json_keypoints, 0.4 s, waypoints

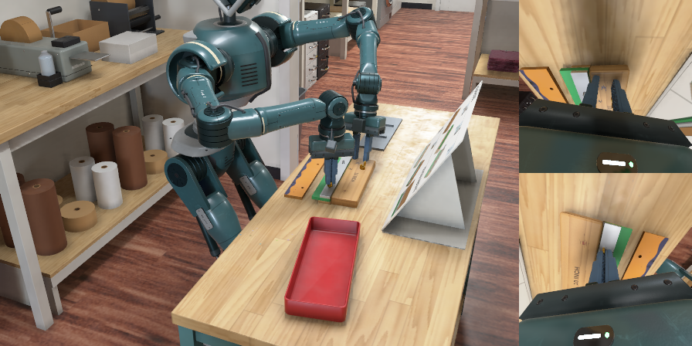R 468 -220 49, 0 0 -100, -81 -59 0, 2. L 481 -33 38, 3 -21 -98, 99 -10 5, 23. Base. Camera 991 -1451 760, -46 76 -46, 86 50 -3
{"right": {"points": [467.4, -220.2, 169.3, 477.1, -213.9, 49.3, 458.9, -227.1, 49.2]}, "left": {"points": [477.1, -7.8, 155.8, 502.3, -34.8, 39.6, 459.5, -30.5, 37.3]}, "base": [0.0, 0.0, 0.000]}

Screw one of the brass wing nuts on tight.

{"right": {"points": [467.3, -220.0, 166.3, 477.5, -220.8, 46.4, 457.4, -219.2, 46.3]}, "left": {"points": [477.1, -7.5, 151.0, 502.3, -33.8, 34.6, 459.3, -29.5, 32.4]}, "base": [-0.1, 0.0, 0.000]}
